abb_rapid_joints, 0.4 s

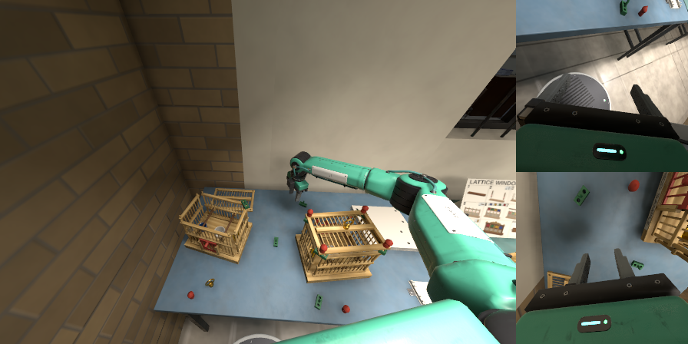R joints 70 40 -86 76 -103 77 -65, 675 -295 169, 0 0 -100, -98 -20 0, 44. L joints -45 31 -43 132 4 -36 3, 114 15 88, 30 -66 -69, -70 -64 32, 110. Torso joints 770. Base. Head -10 40. Camera 137 -16 810, 75 -13 -65, -17 -98 0
T_ROB_R: MoveAbsJ [70.2,40.0,-86.3,75.6,-103.1,77.4,-65.1], vmax, fine, tool0;
T_ROB_R: g_MoveTo 44.3;
T_ROB_L: MoveAbsJ [-45.0,30.6,-43.3,131.7,4.1,-35.9,2.5], vmax, fine, tool0;
T_ROB_L: g_MoveTo 110.0;
Set_torso [769.6];
Set_base [0.0,0.0,0.0];
Set_head [-10.1,40.1];

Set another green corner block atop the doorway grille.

T_ROB_R: MoveAbsJ [65.2,36.7,-83.7,55.5,-102.4,71.2,-48.8], vmax, fine, tool0;
Set_base [-0.2,0.0,0.0];
